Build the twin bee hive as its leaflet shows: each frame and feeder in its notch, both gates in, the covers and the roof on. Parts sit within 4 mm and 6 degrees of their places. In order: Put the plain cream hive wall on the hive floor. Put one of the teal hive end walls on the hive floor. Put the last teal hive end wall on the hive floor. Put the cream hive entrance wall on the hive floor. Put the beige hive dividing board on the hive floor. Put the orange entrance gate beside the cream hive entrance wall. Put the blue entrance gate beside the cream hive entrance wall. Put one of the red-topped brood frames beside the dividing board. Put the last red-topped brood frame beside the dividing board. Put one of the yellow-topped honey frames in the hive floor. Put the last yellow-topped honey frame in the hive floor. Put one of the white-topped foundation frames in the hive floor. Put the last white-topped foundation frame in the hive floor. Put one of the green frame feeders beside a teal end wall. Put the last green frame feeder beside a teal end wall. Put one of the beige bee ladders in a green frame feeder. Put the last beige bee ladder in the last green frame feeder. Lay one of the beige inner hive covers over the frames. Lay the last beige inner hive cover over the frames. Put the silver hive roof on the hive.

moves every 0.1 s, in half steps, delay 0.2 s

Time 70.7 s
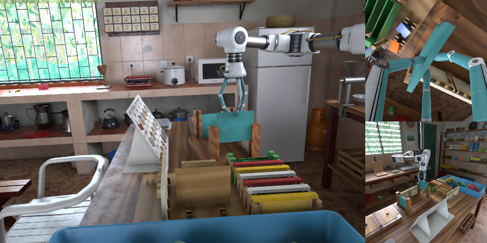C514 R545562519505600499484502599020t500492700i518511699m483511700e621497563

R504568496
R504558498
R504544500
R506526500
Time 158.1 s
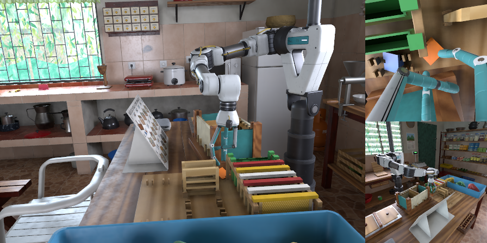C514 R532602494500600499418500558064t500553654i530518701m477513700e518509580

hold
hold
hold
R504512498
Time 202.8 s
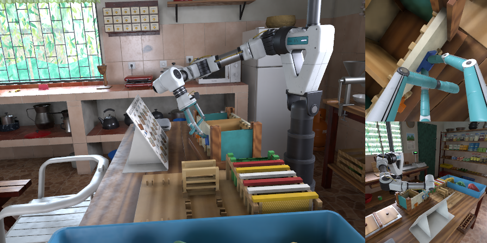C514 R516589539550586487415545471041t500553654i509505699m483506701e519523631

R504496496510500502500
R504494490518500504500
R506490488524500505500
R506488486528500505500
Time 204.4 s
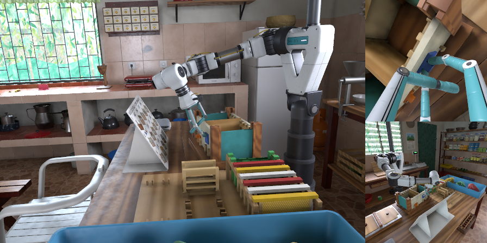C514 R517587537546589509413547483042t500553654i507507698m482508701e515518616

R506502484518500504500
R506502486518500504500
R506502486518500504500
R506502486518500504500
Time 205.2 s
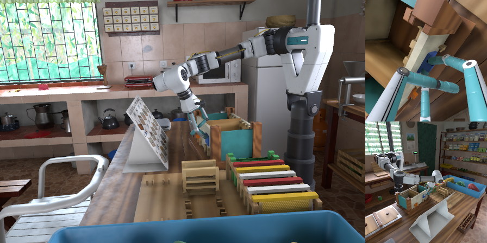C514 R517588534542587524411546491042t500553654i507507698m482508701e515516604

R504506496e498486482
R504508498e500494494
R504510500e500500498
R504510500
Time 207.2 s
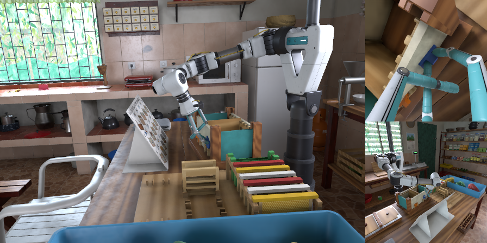C514 R517592535544589513413546485042t500553654i524506702m499504696e515516610

hold
hold
R504498502500500500500
R502500502496500500500
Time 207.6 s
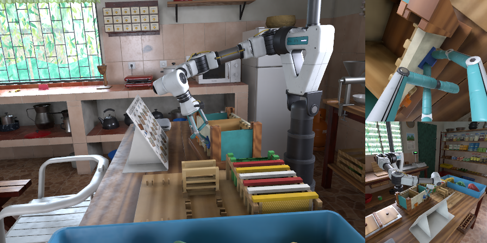C514 R517592534544589515412546486042t500553654i520507701m495505698e515516609

R502502504494500500500
R502506506492500498500
R502506506492500498500
R502508506492500498500
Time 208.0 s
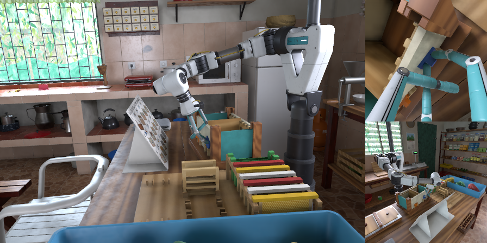C514 R517592534544589513412546485041t500553654i520506701m494505698e515516611

R504506504
hold
hold
R504498498m492503503
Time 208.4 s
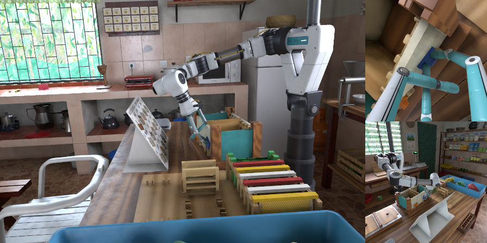C514 R517593535545589510413546483041t500553654i519506701m494504697e515517614

R504498498502500500500m487506504
Rm483508505
Rm495502501
Rm505498499
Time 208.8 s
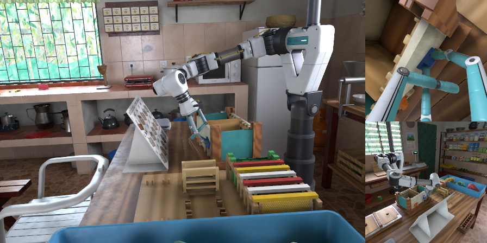C514 R517593535545589509413546483044t500553654i517506700m487507700e515518614

Rm509496498
R504500500
R504506500
R504514502
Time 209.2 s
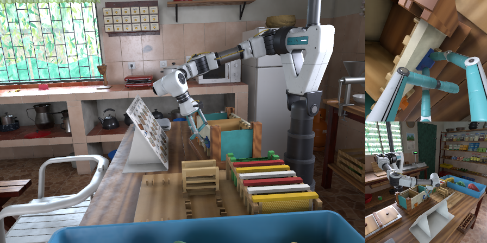C514 R517593535545589510413546483045t500553654i516505700m485508701e515517613

R502522502
R502524502498500500500m501500499
R500524500
R500522500i497498499
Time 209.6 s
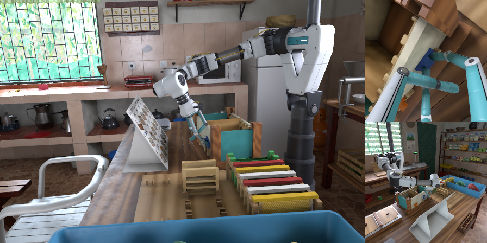C514 R517595535545589510413546483043t500553654i515506700m488507700e515518613

R500516500i496498499
Ri496498498
Ri497498499
hold
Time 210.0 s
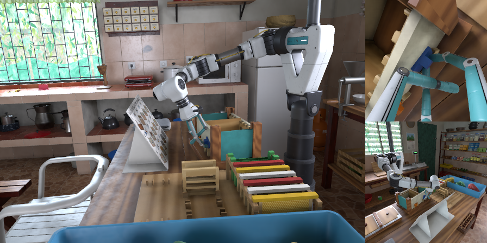C514 R516599535545589509413546483039t500553654i511504699m489507699e516520614

hold
Ri510506498m490505500
Ri508505497
Ri511507499
Ri508505502
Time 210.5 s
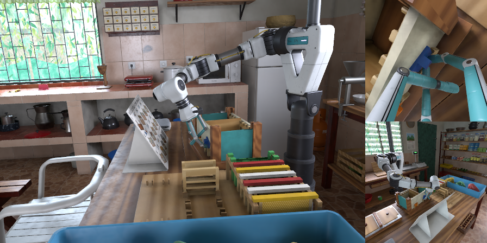C514 R516600535545589509413546483041t500553654i511504697m486508699e516520613

Ri504504503
Ri501502503
Ri499500502
hold
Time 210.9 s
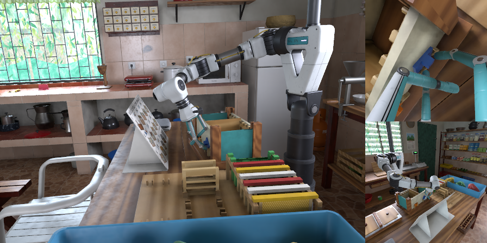C514 R516600535545589509413546483056t500553654i522512698m479512699e516520613

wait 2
R494478498
R484458498
R476444495
R478444496
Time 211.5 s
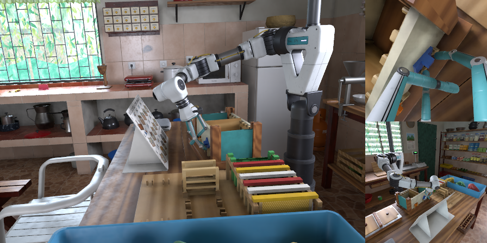C514 R516599535545589509413546483055t500553654i521512699m479512699e516520613

R486460496
hold
hold
hold
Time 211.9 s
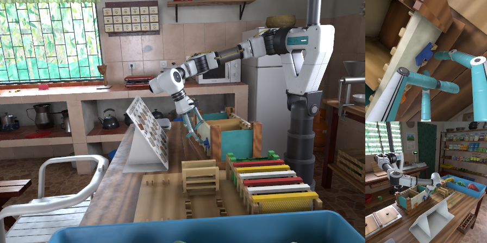C514 R512591535545589509413546483055t500553654i521512699m479512699e515516613

R502496500
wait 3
R504500494506500500500
R504500490514500498500
R504502484524500497500
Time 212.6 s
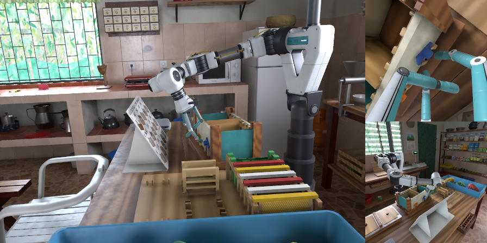C514 R512590535545589509413546483055t500553654i521512699m479512699e515516613

R506502480534500497500
R507502476540500497500
R509502474544500497500e513486374
R509502474546500497500e521482366
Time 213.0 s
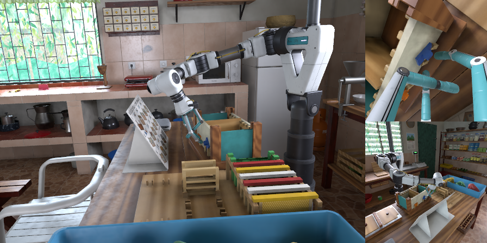C514 R512591534547587518414549488055t500553654i521512699m479512699e515515604

R509502476546502499500e527482363
R506502478544502499500e539488367
R504500478540502501500e547498375
R506500484532502501500e544504395
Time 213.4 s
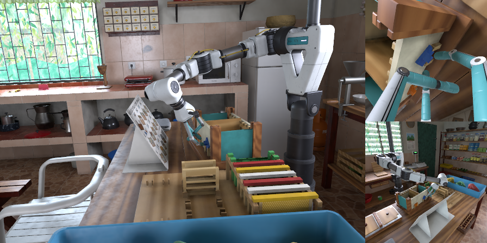C514 R513591531549579538415553501055t500553654i521512699m479512699e517513584

R504500488524502501500e540504415
R504498492
hold
R502496498
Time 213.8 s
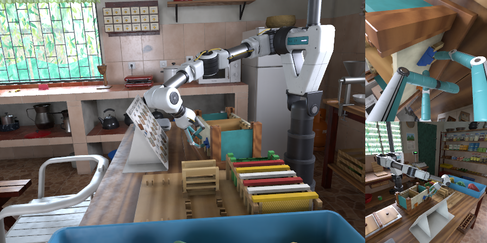C514 R514591529550570552415552512055t500553654i521512699m479512699e524513567

hold
hold
hold
hold
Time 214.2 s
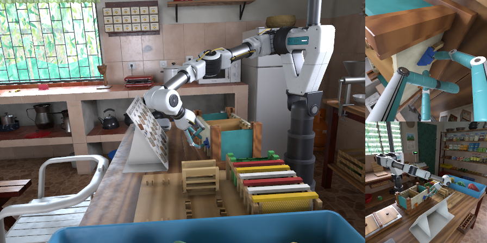C514 R514591529550568553415551514055t500553654i521512699m479512699e525513564

hold
R506498502
hold
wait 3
R508504506502500500500
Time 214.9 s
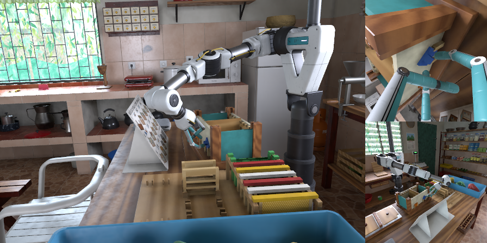C514 R514591529550568553415551514055t500553654i521512699m479512699e525512565

R514512512
R518518516
R520518516
hold
R510506506
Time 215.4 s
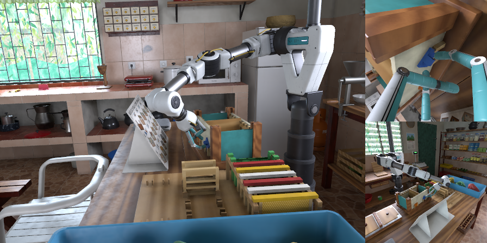C514 R515593531550568554415551514055t500553654i521512699m479512699e524513566

hold
hold
hold
Ri490495500m510495500
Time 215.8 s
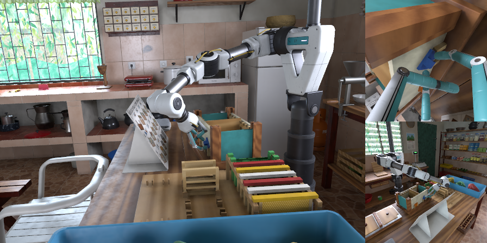C514 R516595532550568554415551514055t500553654i521512699m479512699e523514568

hold
hold
Ri497498500
Ri495497499m504498500
Ri493497498m505497499
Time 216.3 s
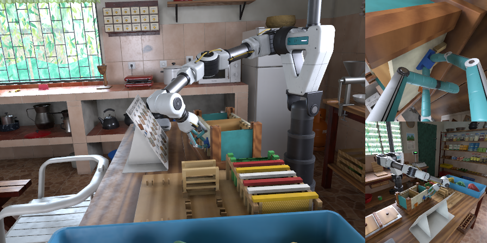C514 R516595532550568554415551514043t500553654i514508700m487507700e523514568

Ri492497498m507497499
Ri491497497m508497498
Ri490497497m509498497
Ri489498496m510498496
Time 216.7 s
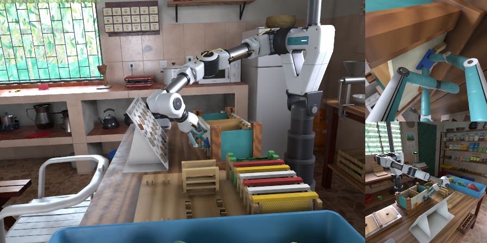C514 R516595532550568554415551514042t500553654i513506700m487506700e523514568

hold
hold
hold
R504496500498500500500
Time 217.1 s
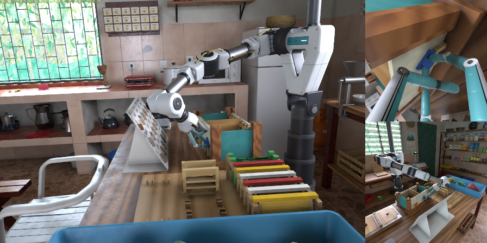C514 R516595532550568554415551514041t500553654i512506699m487506700e523514568

R504492500494500500500
R502488502488500498500
R502484504478500496500
R500482508470500495500
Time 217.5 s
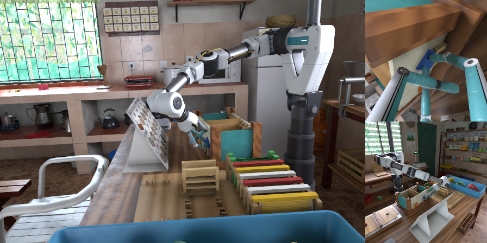C514 R516594532550569553415552513041t500553654i512506699m487506700e523513569

R502482510466500493500
R500482512464500493500
R500482512462500493500
R500484512464502493500
